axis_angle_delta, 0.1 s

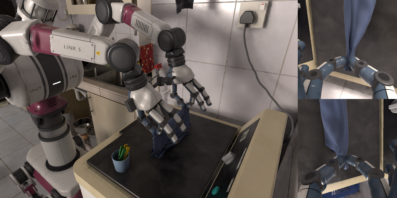R 726 14 127, 28 17 -95, 96 -5 28, 0, tips 0 -13 146, 23 78 145, 0 4 148, -23 77 145. L 724 201 125, 28 0 -96, -96 0 -28, 0, tips 0 9 144, 23 -77 145, 0 -8 146, -23 -78 145. Camera 988 -352 459, -55 70 -46, 80 60 -3

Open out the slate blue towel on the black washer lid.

right position: 0.0 0.0 0.0; thumb: 0.0 1.9 -0.9; index: 0.0 0.0 0.0; middle: 0.0 -2.6 -1.5; ring: 0.0 0.0 0.0
left position: 0.0 0.0 0.0; thumb: 0.0 -3.0 -2.0; index: 0.0 -0.1 0.0; middle: 0.0 4.3 -3.4; ring: 0.0 0.0 0.0
